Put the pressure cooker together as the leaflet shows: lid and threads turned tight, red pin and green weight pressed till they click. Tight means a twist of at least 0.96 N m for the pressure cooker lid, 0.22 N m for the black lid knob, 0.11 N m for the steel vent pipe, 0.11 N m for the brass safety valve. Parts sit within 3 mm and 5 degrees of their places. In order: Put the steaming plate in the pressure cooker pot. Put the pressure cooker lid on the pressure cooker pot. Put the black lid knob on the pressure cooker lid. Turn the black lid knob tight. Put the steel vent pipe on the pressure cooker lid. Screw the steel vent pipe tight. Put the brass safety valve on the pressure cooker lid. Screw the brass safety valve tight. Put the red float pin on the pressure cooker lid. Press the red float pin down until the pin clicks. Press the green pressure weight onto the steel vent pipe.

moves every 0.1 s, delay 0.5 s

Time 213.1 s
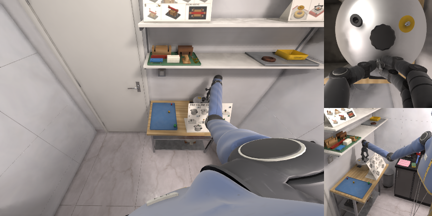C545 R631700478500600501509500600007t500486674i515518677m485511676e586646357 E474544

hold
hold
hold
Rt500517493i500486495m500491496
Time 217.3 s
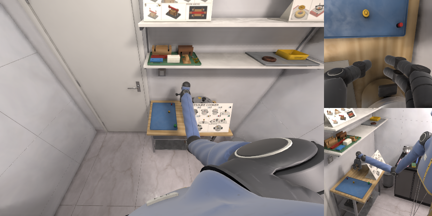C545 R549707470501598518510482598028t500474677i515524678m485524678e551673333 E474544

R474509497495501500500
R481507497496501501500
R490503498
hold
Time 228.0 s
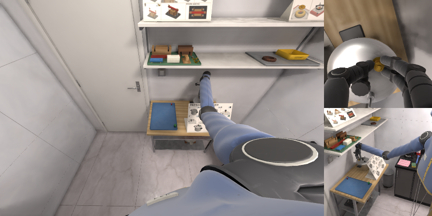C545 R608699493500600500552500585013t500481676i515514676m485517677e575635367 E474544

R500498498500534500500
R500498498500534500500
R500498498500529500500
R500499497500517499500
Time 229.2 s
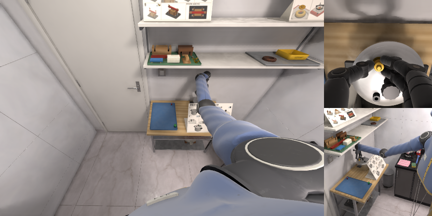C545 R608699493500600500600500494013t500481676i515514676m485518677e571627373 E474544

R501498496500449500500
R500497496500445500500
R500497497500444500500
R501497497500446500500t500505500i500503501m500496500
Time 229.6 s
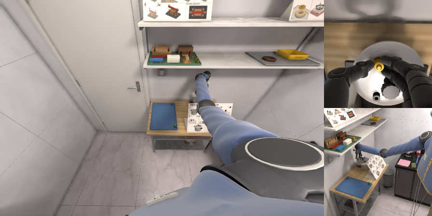C545 R608699493500600500600500504016t500479677i515516677m485519678e571628372 E474544

R501498497501450500500t500504499i500501501m500498500
R501498498501458500500t500506498i500498500m500496499
R500498498500474501500t500507497i500494499m500495498
R500497498500494501500
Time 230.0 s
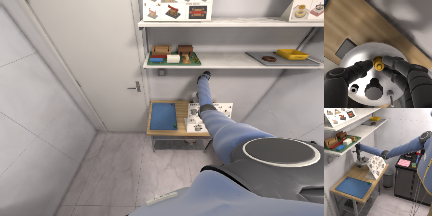C545 R608699492501600499569500572020t500477677i515518677m485521678e574635367 E474544

R499497499501520501500
R499497499501541500500t500504499i500498500m500497500
R499497499500553500500m500497499
R499497499500558500500t500505498i500497499
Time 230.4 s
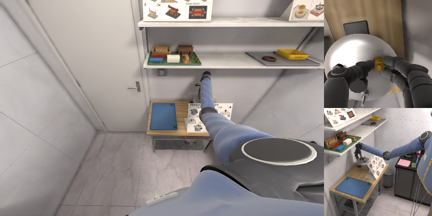C545 R608699492501600500518500598015t500481676i515518677m485518677e576637365 E474544

R499497499500558500500t500506498m500496499
R499497499500555500500m500496499
R500497499499547500500t500507498i500496499
R500497498499536499500t500504499i500497499m500497499
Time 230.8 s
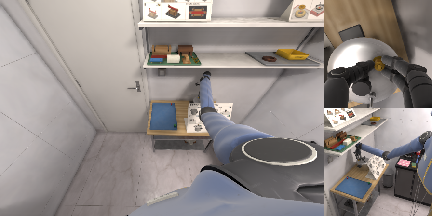C545 R608699492500600500561500579014t500481676i515517678m485518678e574636367 E474544

R500497498500521499500t500501500i500499500m500499500
R500497498500504499500t500499500i500501500m500501500
R500497497500481499500t500498500i500503500m500503500
R500498497500462499500t500497500i500503500m500504500
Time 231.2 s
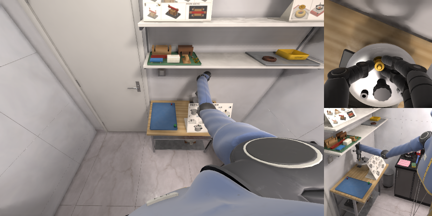C545 R608699493499600500599501513013t500481676i515517677m485517677e572630371 E474544

R501498496500451500500
R501497497500447500500m500501500
R501498497500445500500t500499500i500502500m500501500
R500497497500447500500t500504500i500497500m500496500
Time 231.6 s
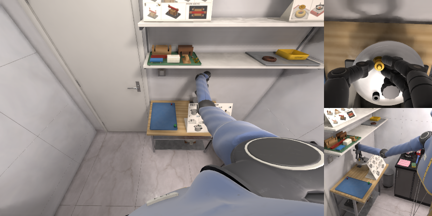C545 R608699493500600500600500506017t500480677i515518678m485519678e572629372 E474544

R500498497500451500500
R500498498501460501500m500496500
R501498498501475501500t500502499i500499500m500499500
R500498498500494501500t500505498i500497499m500498499
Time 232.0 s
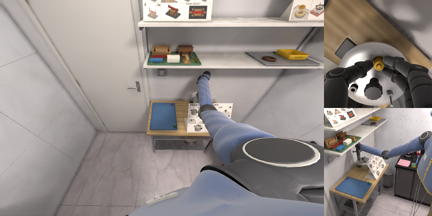C545 R608699493501600499569500573021t500478677i515520678m485521678e574635367 E474544

R499498498500520500500t500507497i500496498m500497498
R499497499500541500500t500504498i500497499m500498499
R498497499501553500500t500506498i500497499m500497499
R499497499500557500500t500506498i500496499m500496499
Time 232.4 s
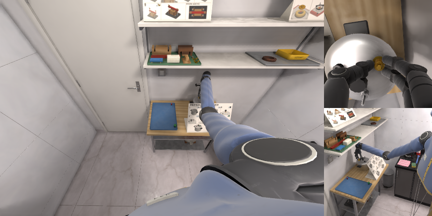C545 R608699492500600500518500598016t500480677i515518678m485518678e576637365 E474544

R499497499500558500500t500508498
R500497499500555500500t500507498i500495499m500495499
R500497499500548500500m500496499
R500497499500535499500
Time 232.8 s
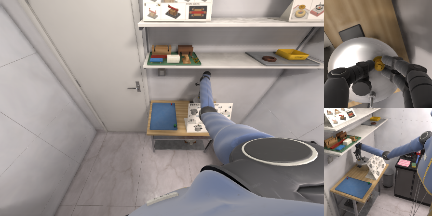C545 R608699492500600500561500579014t500481676i515517677m485518677e575636366 E474544

R500497498499519499500
hold
Rt500506498i500496499m500497499
Rt500507497i500496498m500496499
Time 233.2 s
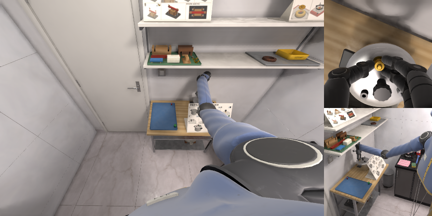C545 R608699493499600501599501513013t500482676i515517678m485517677e572630371 E474544

Rt500505498i500497499m500497499
R500497498500502500500t500501500i500499500m500499500
R500497498500498500500t500499500i500501500m500501500
R500497497501481500500t500498500i500503500m500503500
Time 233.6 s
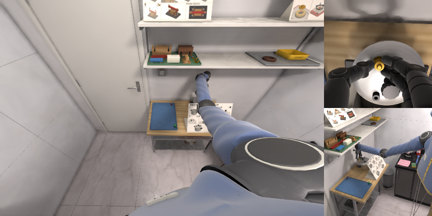C545 R608699493500600500600500496013t500482676i515517678m485517677e571627373 E474544

R500497497501462499500t500497500i500504500m500504500
R501497496500451499500t500497500
R501497497500447500500t500497500m500501500
R501498497500445500500m500501500
R500498497500447500500t500505500i500496500m500496500
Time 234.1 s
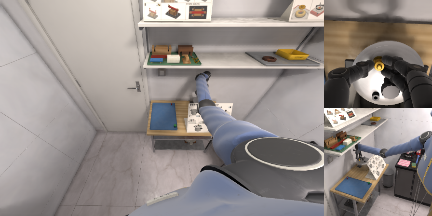C545 R608699493500600500600500506017t500480677i515518678m485519678e572628372 E474544

R501498497500451500500
R501497498501460501500i500496500m500496500
R500498498500475501500t500503499m500499500
R500498498500494501500t500505497i500497498m500498499
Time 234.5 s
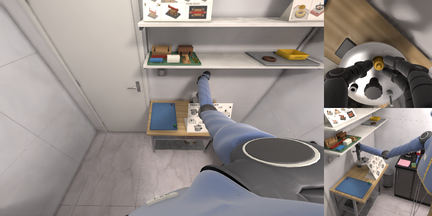C545 R608699493501600500569500572023t500476677i515521678m485521678e574635367 E474544

R499498498500520501500t500506497i500496498m500497499
R499498499501541500500t500504498i500497499m500498499
R499497499500553500500t500506498i500496499m500496499
R499497499500557500500t500507498i500496499
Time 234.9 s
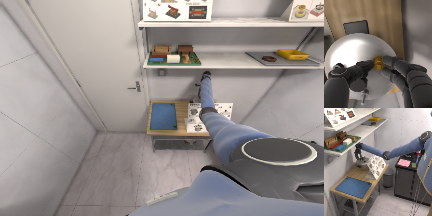C545 R608699492501600500518500598016t500480677i515518678m485518678e576637365 E474544

R499497499500557500500t500508498i500495499m500495499
R499497499500555500500
R500497499500547499500
R500497499499536499500t500505498i500497499m500497499
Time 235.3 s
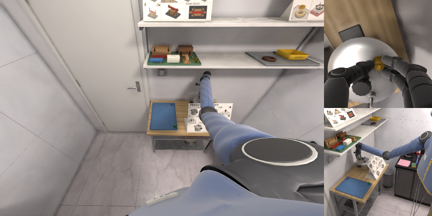C545 R608699492500600500562500579014t500481676i515517677m485517677e575636367 E474544

R500497498499521499500t500501500i500499500m500499500
R500498498500504499500t500499500i500501500m500501500
R500497497500481499500t500498500i500503500m500503500
R500497497500462500500t500497500i500504500m500504500
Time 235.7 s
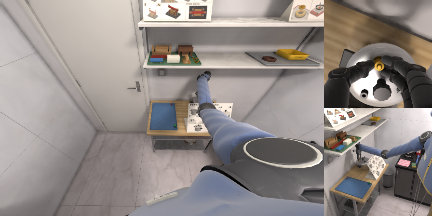C545 R608699493499600501599501513013t500481677i515516678m485517678e572630371 E474544

R501498497500451500500
R500498497500447500500i500502500
R501498496501445500500t500498500i500502500m500501500
R501497497501446500500t500502499i500499500m500499500
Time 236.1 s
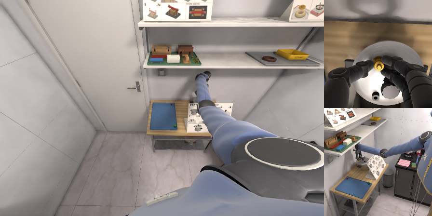C545 R608699493500600500600500506016t500480677i515518678m485518678e572629372 E474544

R501498497500450500500t500505498i500497499m500498499
R500498498500459500500t500505500i500495500m500496500
R500498498500475501500t500502500i500499500m500499500
R500498498501494501500t500504498i500498499m500497499
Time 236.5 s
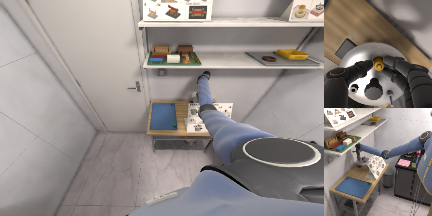C545 R608699492501600500569500572022t500477677i515521678m485521678e574635367 E474544

R500498498501520501500t500506497i500496498m500496498
R499498498500541500500
R498497499500553500500t500506498i500496499m500496499
R499497499500557500500
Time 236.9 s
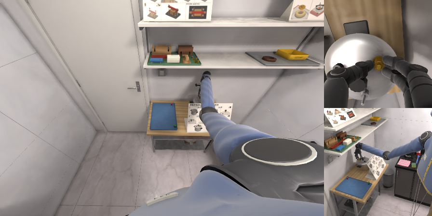C545 R608699492501600500518500598016t500480677i515518678m485519678e576637366 E474544

R499497500500558500500
R500497500500556500500
R500497499500547500500
R500497499499535499500
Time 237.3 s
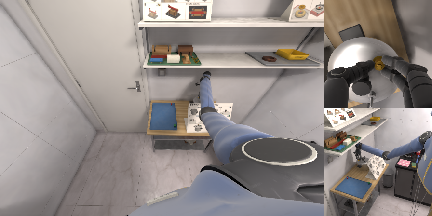C545 R608699492500600500562500579014t500481676i515517677m485517677e575636367 E474544

R500497498499519499500
hold
hold
hold
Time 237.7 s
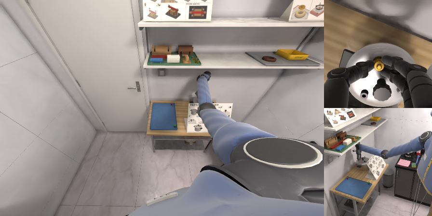C545 R608699493499600501599501513014t500481676i515517677m485517677e572630371 E474544

hold
hold
R501496497
R502496497
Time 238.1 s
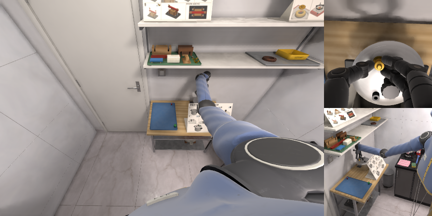C545 R608699493500600500600500497014t500481676i515517677m485517677e571627373 E474544

hold
R501496497
hold
R501496497500501500500t500505498i500498499m500498499
R501497498500503500500t500501500i500499500m500499500
R501497498500499500500t500499500i500501500m500501500
R500497497501482500500t500498500i500503500m500503500
R500497497501464499500t500498500i500503500m500503500
R500498497500453499500
